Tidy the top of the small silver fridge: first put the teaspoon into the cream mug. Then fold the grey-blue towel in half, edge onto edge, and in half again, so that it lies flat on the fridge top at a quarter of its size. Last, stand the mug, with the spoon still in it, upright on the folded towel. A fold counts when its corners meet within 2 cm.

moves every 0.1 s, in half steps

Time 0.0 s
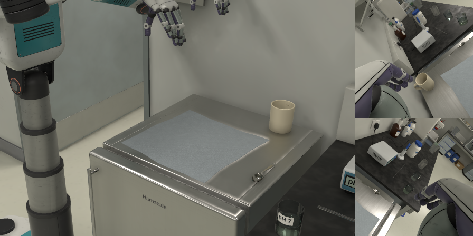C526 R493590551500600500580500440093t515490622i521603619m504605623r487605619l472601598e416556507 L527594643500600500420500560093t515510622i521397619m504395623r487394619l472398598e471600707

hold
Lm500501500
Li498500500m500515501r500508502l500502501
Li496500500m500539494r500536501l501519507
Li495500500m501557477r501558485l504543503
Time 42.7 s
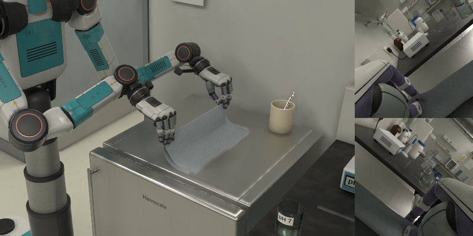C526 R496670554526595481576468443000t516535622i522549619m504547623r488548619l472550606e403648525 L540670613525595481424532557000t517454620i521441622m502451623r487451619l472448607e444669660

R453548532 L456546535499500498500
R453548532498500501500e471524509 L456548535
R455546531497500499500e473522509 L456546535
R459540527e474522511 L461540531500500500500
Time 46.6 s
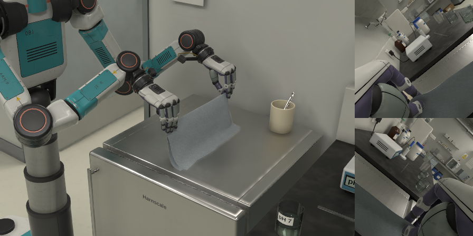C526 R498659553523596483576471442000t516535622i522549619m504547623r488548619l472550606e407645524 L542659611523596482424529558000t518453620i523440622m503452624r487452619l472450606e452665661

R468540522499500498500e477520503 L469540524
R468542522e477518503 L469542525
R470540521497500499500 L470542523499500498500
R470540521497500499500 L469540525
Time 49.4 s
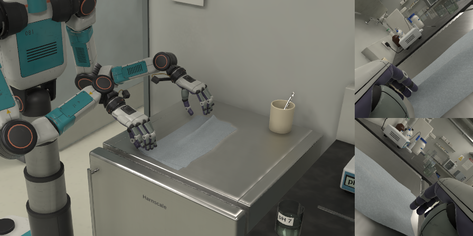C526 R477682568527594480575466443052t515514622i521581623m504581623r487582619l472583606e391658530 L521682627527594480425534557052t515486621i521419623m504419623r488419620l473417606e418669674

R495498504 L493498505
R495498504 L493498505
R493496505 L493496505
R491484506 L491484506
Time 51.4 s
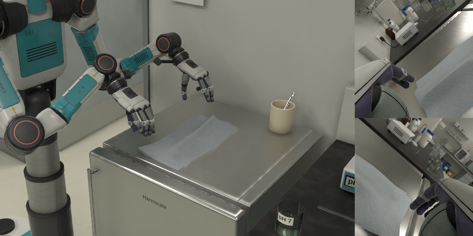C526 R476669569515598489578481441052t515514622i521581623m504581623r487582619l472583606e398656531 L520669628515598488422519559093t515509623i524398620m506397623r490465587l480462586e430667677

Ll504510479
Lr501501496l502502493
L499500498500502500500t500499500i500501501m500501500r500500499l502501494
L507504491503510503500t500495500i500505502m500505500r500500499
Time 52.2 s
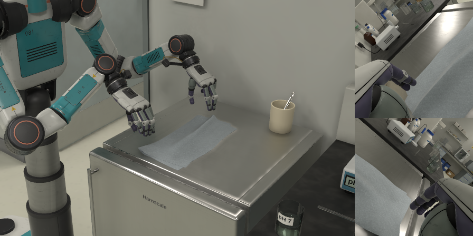C526 R476669569515598489578481441052t515514622i521581623m504581623r487582619l472583606e398656531 L524673621506600495434508575077t515498622i524407622m507405623r491469579l482468571e442664678

L524518469513530510500t500501500i500499500m500501500r500500499l501500500
L518526475507524508500t500499500i500502501m500503500
L513532484504516505500t500496500i500505501m500503500
L505534491503508503500t501483499i500512501m500509499r500501496l501501497
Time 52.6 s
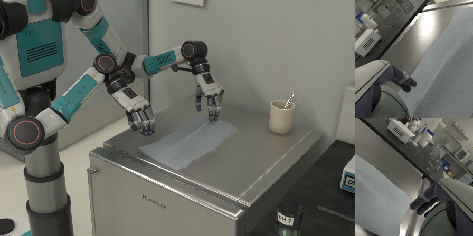C526 R476669569515598489578481441052t515514622i521581623m504581623r487582619l472583606e398656531 L528679617500600500447500585068t515493622i524411623m506410623r491469578l482468570e452660677

L501532497t500500499i500501500m500501500r500500499l500500501
L498520501r500500501
L498506501t499508500i500494499l500499502
hold
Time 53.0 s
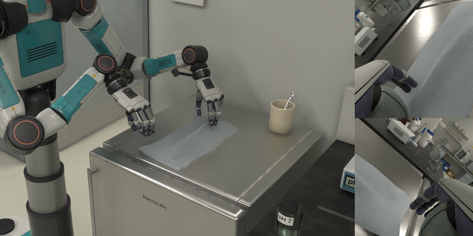C526 R476669569515598489578481441052t515514622i521581623m504581623r487582619l472583606e398656531 L528683617499600501447499585070t515495622i524410622m507410623r491469578l481468571e452661676

Li500499500
hold
L500506500
L500512500497500499500e489508494
L498516501
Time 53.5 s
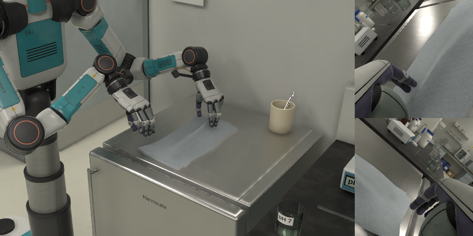C526 R476669569515598489578481441052t515514622i521581623m504581623r487582619l472583606e398656531 L528684617500600500447500585070t515495622i524410623m507410623r491469578l481468571e451661676

L498514501
L498508501
L500502500
hold
hold
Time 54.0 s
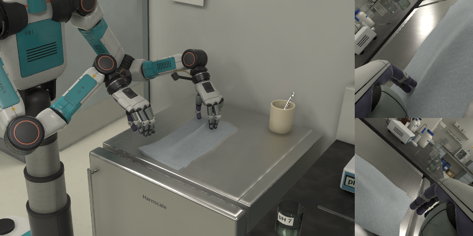C526 R476669569515598489578481441052t515514622i521581623m504581623r487582619l472583606e398656531 L528686617500600500447500585070t515495622i524410623m507410623r491469578l481468571e450662676

L501500497t501503500i500497500m500497500
L502500495t501508500i500494499m500493500
L502500495t501512500i500491498m500490500
L502500495t500515499i500491497m500489500
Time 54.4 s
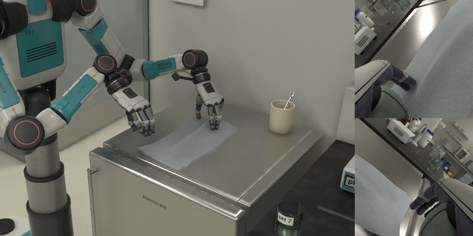C526 R476669569515598489578481441052t515514622i521581623m504581623r487582619l472583606e398656531 L528686616500600500447500585084t515503622i524404621m507403623r491469578l481468571e450662675

L503500497t500514499i500492498m500492500
L503500497t500507499
L502500495t500499500m500497499
L504498494t500495501
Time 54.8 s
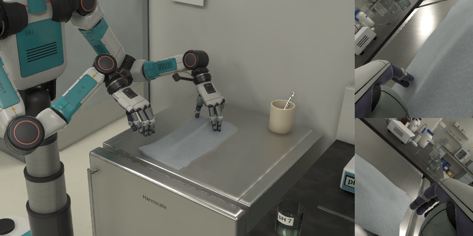C526 R476669569515598489578481441052t515514622i521581623m504581623r487582619l472583606e398656531 L529686615500600500447500585093t515514621i524396619m507395623r491469578l481468571e451662674

L504498494
L502498495
L500500496m500501500
L501500497
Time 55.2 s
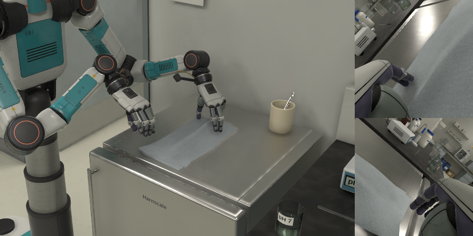C526 R476669569515598489578481441052t515514622i521581623m504581623r487582619l472583606e398656531 L530686614500600500447500585093t515510622i524396619m507394622r491469578l481468571e452662673

hold
hold
hold
L500492500
L500484500
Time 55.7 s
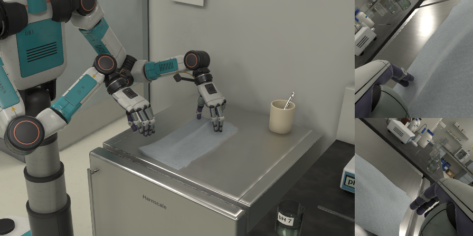C526 R476669569515598489578481441052t515514622i521581623m504581623r487582619l472583606e398656531 L530686614500600500447500585093t515510622i524396619m507395622r491469578l481468571e452662673

hold
hold
hold
L497496503t500496500i500503501m500505501
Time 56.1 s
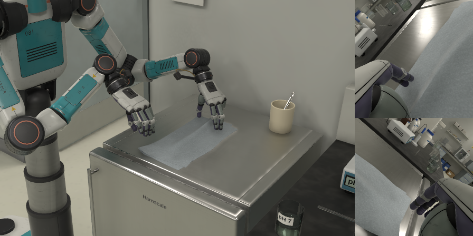C526 R476669569515598489578481441052t515514622i521581623m504581623r487582619l472583606e398656531 L530684614500600500447500585093t515510622i524396619m507395622r491469578l481468571e453662673

L496492506t500493500i500506502m500509501
L495492509t500490500i500509503m500511501
L495496509t500490500i500510503m500511500
L495500509t500497500i500501500m500499499
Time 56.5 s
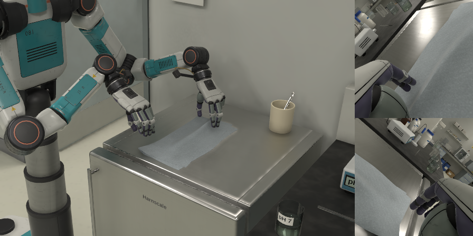C526 R476669569515598489578481441052t515514622i521581623m504581623r487582619l472583606e398656531 L529683615500600500447500585076t515499622i524407622m507408623r491469578l481468571e452661675

L496500506t500490501i500504501m500504500r500500498l501500499
L498502505t499500500i500502501m500501500r500500499l501500500
L499504503t500498500i500505501m500504500
L499506503t500497500m500503500
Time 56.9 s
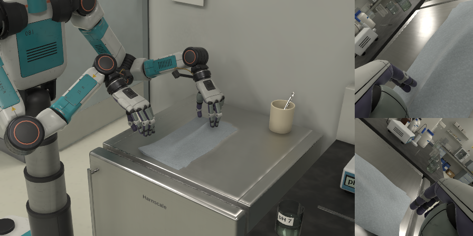C526 R476669569515598489578481441052t515514622i521581623m504581623r487582619l472583606e398656531 L529684616500600500447500585072t515496623i524409623m507409623r491469578l482468570e451661676

L498508501t501483499i500508501m500509499r500501496l501501498
L498508501t500500499i500501500m500501500r499500500l500500501
L500510500t500498499i500502500m500501500r499500500l500500501
L500510500t499507500i500497500m500496500r500500501l500499502
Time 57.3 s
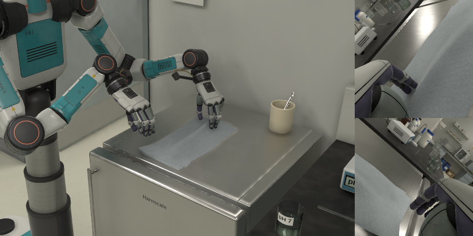C526 R476669569515598489578481441052t515514622i521581623m504581623r487582619l472583606e398656531 L528686616500600500447500585062t515490622i524413623m507413623r491469578l481468570e450662676

L500508500
L498508501t500505500i500498500
Lt500505500
Lt500505500
L498506501t500505500
Lt500508500i500497499m500497500
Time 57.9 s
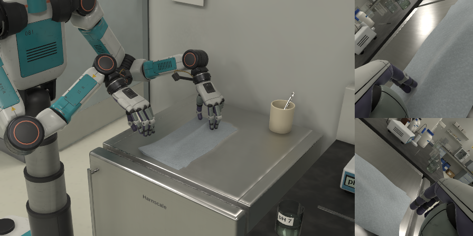C526 R476669569515598489578481441052t515514622i521581623m504581623r487582619l472583606e398656531 L529686616500600500447500585067t515493621i524411623m507411623r491469578l481468571e451662675

L500506500t500512500i500494499m500493500
L501506497t500516500i500491498m500488500
L502506495t500518499i500491498m499485500
L502506495t501518498i500491498m499484499
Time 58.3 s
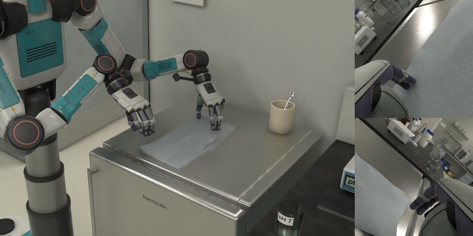C526 R476669569515598489578481441052t515514622i521581623m504581623r487582619l472583606e398656531 L529686615500600500447500585091t514507622i524402621m506401623r491469578l481468571e451662675

L502504495t501513497m499486498
L502504495t501507498m500490498
L502502495t500496501
L502502495t500492502m500499500
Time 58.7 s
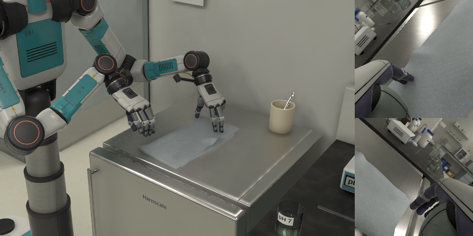C526 R476669569515598489578481441052t515514622i521581623m504581623r487582619l472583606e398656531 L530687614500600499447501585093t515519620i524397619m506387621r491469578l481468571e451662674

L502502495t500491502m500502501
L502502495t500493502m500504501
L504502494t500494501m501505501
Lm501505501
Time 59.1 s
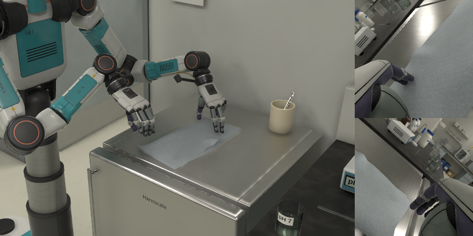C526 R476669569515598489578481441052t515514622i521581623m504581623r487582619l472583606e398656531 L530687613500600500447500585093t515511622i524397619m506390622r491469578l481468571e452662673

L501504497t499496501m501504501
Lm500504501
Lm500504501
Lm500504501
Lm500504501
Rt500497501i500503500m500501501r500499500 Lm500505501
Rt500490501i501511499m500507501r500489499l501495501
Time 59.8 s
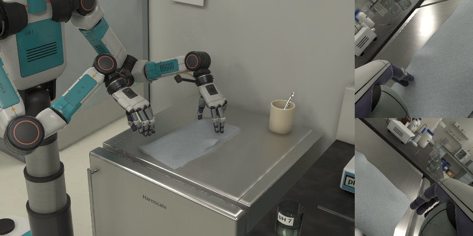C526 R476669569515598489578481441055t515512622i521583623m504582623r487581619l472583606e398656531 L531686613500600499447501585093t515510622i524397619m506394623r491469578l481468571e453662673

Rt500482501i502518497m501516501r501471488l504476499 L498504501500500500500
Rt500481499i502518496m502520499r503460472l507461486
Rt500486499m502516499r503466467l508460469
Rl505475468
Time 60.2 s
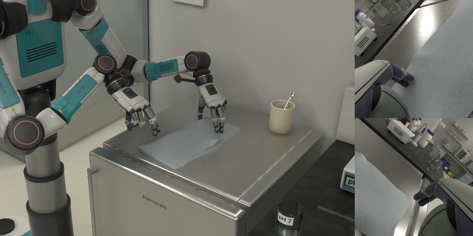C526 R476669569515598489578481441093t515492622i523603619m506603623r490537589l479537586e398656531 L531686613501600499447501585093t515510622i524397619m506395623r491469578l481468571e452662673

Rr501494490l503491482 Lt500498501
Rr501498497l501499493
Rt500501500m500499500r501497493l501499496 Lt501498500
R508500499500490500500t500504500i501496502m500496500
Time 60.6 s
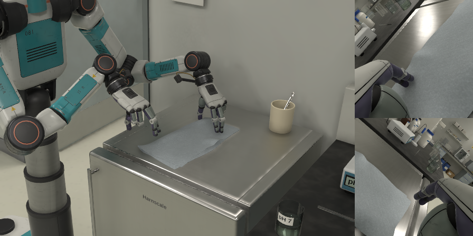C526 R476669569515598489579481441093t515491622i523603619m506604623r491532580l481533572e398656531 L531686613501600500447501585093t515510622i524397619m506395623r491469578l481468571e453662673

R518502497499480503500t500508500i500493502m500492500
R525504492500472504500t500510500i500491503m500490500
R527504493500466504500t500510500i500492502m500489500
R529504492500464504500t500511500i500493502m500490500e500476463
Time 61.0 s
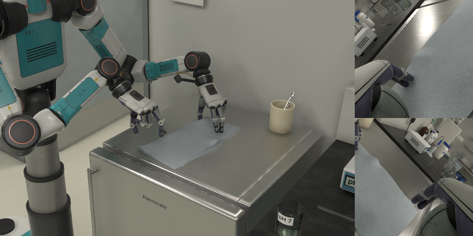C526 R481670568514599491591484461075t515503622i524593622m506592623r491531578l482532571e397653526 L531686613501600499447501585093t515509622i524397619m506395623r491469578l481468571e452662673

R530502494500464504500t500511500i500492501m500490500e503472464 Lm500502500
R530504494500464504500t500509500i500491501m500489500e504474468 Lt500500501
R530504494500464504500t500507500i500490500m500495500e503476471
R529504492500464504500t500505500i500496500m500495500e507474474
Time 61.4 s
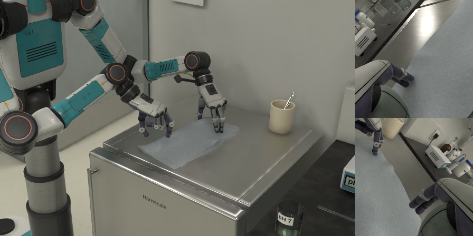C526 R488671567512599494598487487053t515514622i524581623m506581623r491531578l482532571e398647519 L531686613501600500447501585093t515509623i524397619m506396623r491469578l481468571e452662673

R530504494502464506500t500504500i500497500m500497500e509472475 Lt501500500
R530504494502466506500t500499500i500497500
R530504494500466504500t500500499
R530504494500464504500t500498500i500501500m500498500
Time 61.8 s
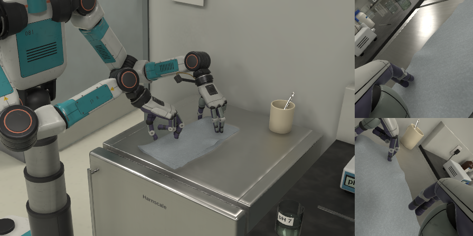C526 R494673566509600497599492514048t515515622i524578623m506579623r491531578l482532571e401641514 L531686613501600500447501585093t515510622i524397619m506396623r491469578l481468571e453662673

R530504494500464504500t501507499i500498500m500495499r500500498l501500498 Lm500501501
R530502494500464504500t500501500i500499500m500500499r500500499l501500500
R530504494500464504500t500502500m500500499 Lt500500499
R530504494500466504500t500499500m500502500 Lm501500500
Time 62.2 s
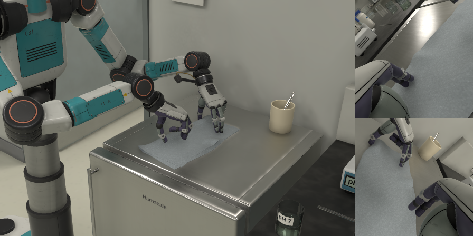C526 R501674564505600499592496540045t515518622i524578623m506577622r492531578l482532570e406635512 L531686613501600499447501585093t515509622i524397619m506396623r491469578l481468571e452662673

R530504494500466504500
R528508495500464504500m500501501
R526512496500464504500 Lt500500501
R520526496502466504500 Lm499500500
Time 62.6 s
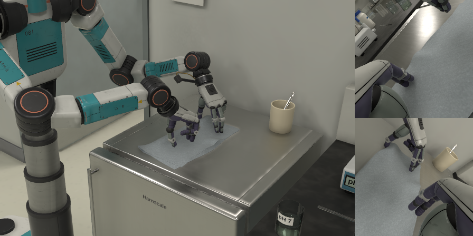C526 R507676563502600500578499562045t515518622i524578623m506578623r492531578l482532570e413630515 L531686613501600499447501585093t515510622i524397619m507395623r491469578l481468571e452662673

R512540497502470504500
R506544500499480503500
R503538501499488503500 L501504502
R500530500500494500500
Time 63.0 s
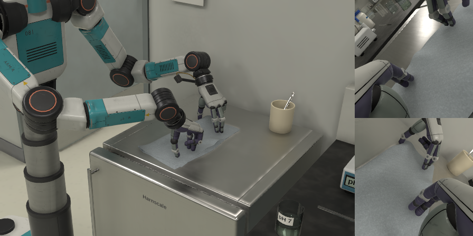C526 R508685563500600500569500573045t515518622i524578623m506578623r492531578l482532570e416631520 L531686613501600499447501585093t516510622i524397619m506395623r491469578l481468571e452662673

R500522500 Lt499500500
R500512500
hold
Rt499500501m500501500
Lm501500500
hold
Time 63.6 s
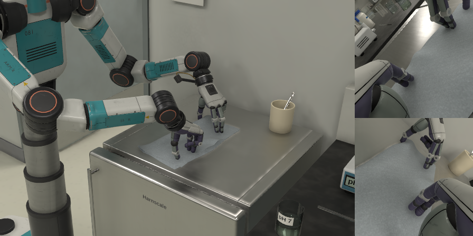C526 R508686563500600500568500573046t515517622i524578623m506578623r492531578l482532570e417632521 L531686613501600499447501585093t515510622i524397619m506395623r491469578l481468571e452662673

R493510494
R487510490m500501500
R485510489
R485510489e488500486
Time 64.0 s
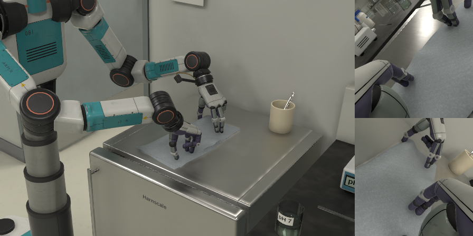C526 R507686562501600500568499573042t514521622i524578623m506579623r492531578l482532570e415632519 L531686613501600499447501585093t515510622i524397619m507395623r491469578l481468571e452662673

R484510487t500495501
R484510487t501494501 Lm500500501
R487510490t501493501 Lt499500499
Rt501492501 Lm499501501
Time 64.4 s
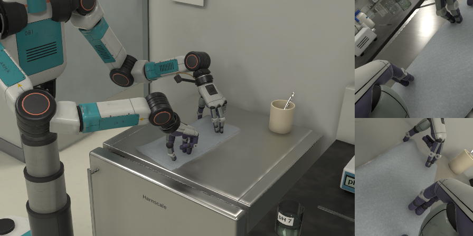C526 R505686560501600500569499573042t514522621i524578623m506579623r492531578l482532570e413632516 L531686613501600499447501585093t515510622i524397619m507394623r491469578l481468571e452662673

Rt501491501m500499500
Rt501490501m499498500
Rt501490501 L501502502t501500501m498502500
Rt501490501m500499500 L501488502
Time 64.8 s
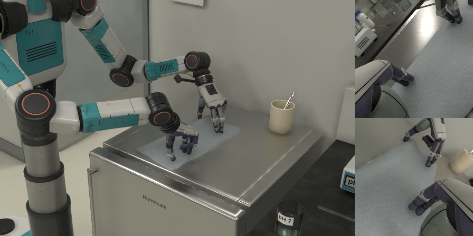C526 R505686560501600500568499573045t515519621i524578623m506579623r492531578l482532570e413632516 L530686613501600499448501585093t515510622i524397619m507394623r491469578l481468571e452662673

Rt501500500i500497499m500498499r500500499l500500499 L501470502
Rt501508499i500494499m500495499r500499496l501500497 L499458498500512500500m500501500e520490501
Rt501514497i499492499m500493498l502499496 L497458497500526500500m501500500
Rt501512498m500494499r500499496l502499496 L496466495500534500500
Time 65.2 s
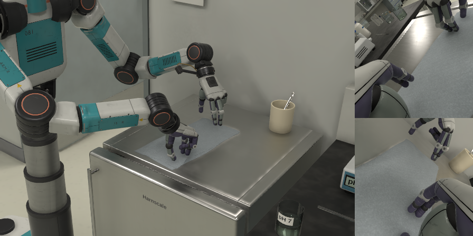C526 R504686560501600500569500573031t516526620i523571622m506574621r492530575l483531567e413632516 L530678612501600499459501591093t515510622i524397619m506396623r491469578l481468571e456660674

Rt500506499m500496500r500499496l502499496 L498472494500538500500
Rt500500501r500499496l501499496 L496474495501538502500
Rt499497502i501499501r500499496l501499496 L496472495501538502500
R496506500499500503500t499496502i501500501m500499501r500499496l500500498 L498474496500534500500
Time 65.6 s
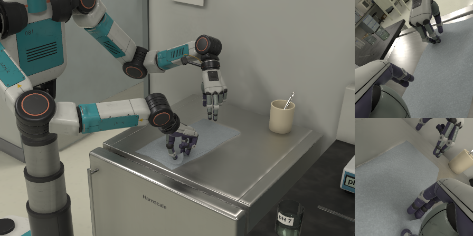C526 R504686560501600501569499573026t516529620i523569623m506572622r492529571l484530562e412632516 L529672611500600500486500599093t515510622i524397619m506395623r491469578l481468571e464654675

Rl500501500 L498478496500530500500
Ri500499500m500498501r500501499l500501502 L497488497500520500500
Rr500501501l500501504
Rr500501502l500501504
Rr499500503l500501504
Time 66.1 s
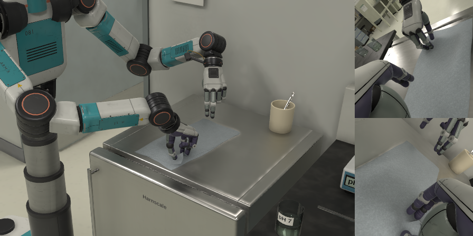C526 R505686560501600500568499573027t516527621i523568623m506570623r492530572l483531564e413632516 L529670611500600500498501600093t515510622i524397619m506395623r491469578l481468571e468651675

Rl500501504
Rr500500502
hold
Ri500501500r500501501l500501502 L500498500
Rr500501502l500501502
Ri500502500r500501502l500501502
Rl500500502
Rt499497501m501500500 L500500500
hold
R495504498t499496501l500500501
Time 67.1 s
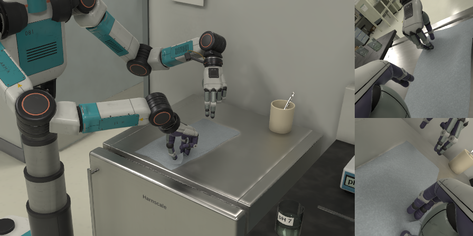C526 R504686560501600500568499573028t515527621i523570623m506570623r492531578l482532570e413632516 L529670611500600499498501600093t515510622i524397619m506395623r491469578l481468571e468651675

R494494496t499496502
R495482498t499496501
R496468506t500498501
R494462522t500501500
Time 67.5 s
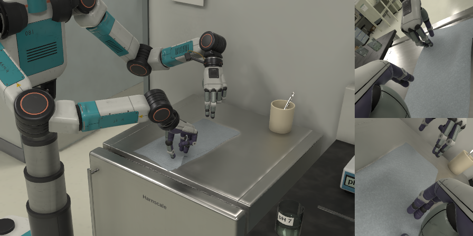C526 R504682560500600500569500573032t515523623i523570623m507570623r492532578l482532570e412631515 L529670611500600500498500600093t515510622i524397619m506395623r491469578l481468571e468651675

R488464546
R488470565
R487470574
R487472568
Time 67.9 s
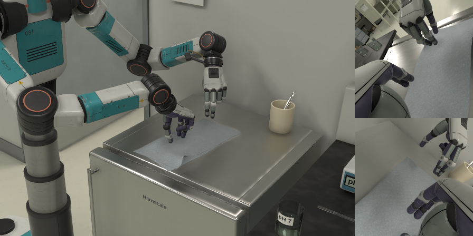C526 R501675573500600500569500573031t515524623i523570623m507570623r492532578l482532570e414629516 L529670611500600500498500600093t515510622i524397619m506395623r491469578l481468571e468651675

R488476555
R492484538
R497492519
hold
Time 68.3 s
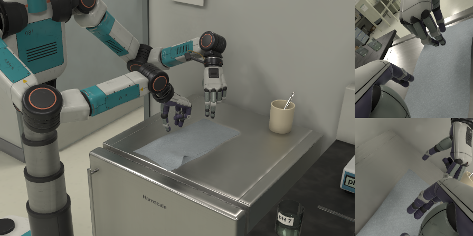C526 R500672581500600500569500573031t515524623i523570623m507570623r492532578l482532570e417629518 L529670611500600499498501600093t515510622i524397619m506395623r491469578l481468571e468651675

hold
R502502478499500503500
R507504454495500504500
R511506431490500508500
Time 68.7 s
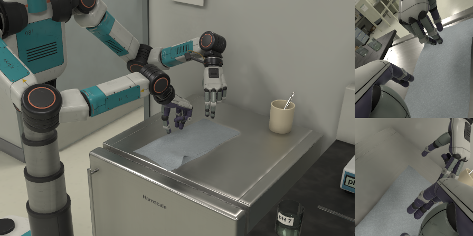C526 R500672577498600498569503573031t515524623i523570623m507570623r492532578l482532570e416628517 L529670611500600499498501600093t515510622i524397619m506395623r491469578l481468571e468651675

R512508419489500509500
R513510415489500509500
R511512420490500508500
R504522442494500507500
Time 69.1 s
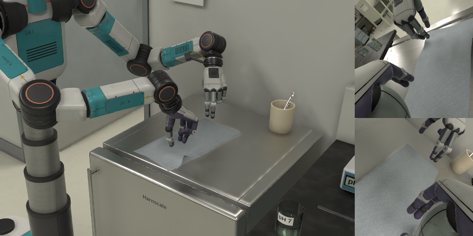C526 R503675559491599490568513572031t515524623i523570623m507570623r492532578l482532570e417624515 L529670611500600499498501600093t515510622i524397619m506395623r491469578l481468571e468651675

R499532466
R494534481e494506496
R491530489
R491522489
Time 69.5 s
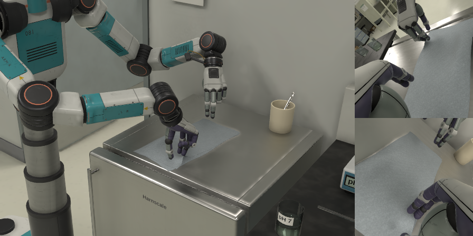C526 R502682553490599489568515572031t515524623i523570623m507570623r492532578l482532570e415625514 L529670611500600499498501600093t515510622i524397619m506395623r491469578l481468571e468651675

R490516491
R489510489
R487506488
R485504484
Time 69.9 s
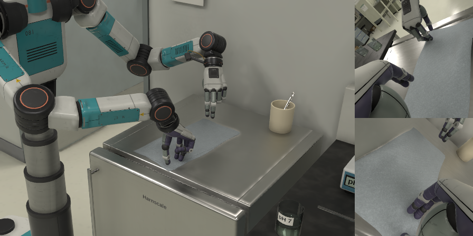C526 R500684551490599489568515572031t515524623i523570623m507570623r492532578l482532570e413627513 L529670611500600499498501600093t515510622i524397619m506395623r491469578l481468571e468651675

R483498485
R485482489
R487468499
R493462526502500499500
